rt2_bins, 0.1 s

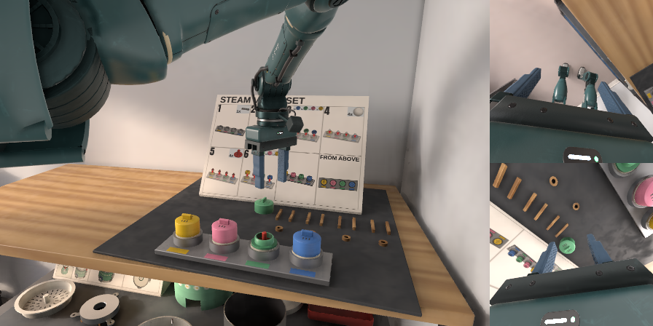R 381 -551 922, 0 0 -100, -40 92 0, 59. L 398 124 1057, 0 0 -100, 0 -100 0, 110. Base. Camera -245 -308 1141, 93 -27 -26, -28 -96 -1

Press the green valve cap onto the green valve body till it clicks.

0 141 127 120 128 128 117 119 128 128 128 128 128 128 0 128 128 128
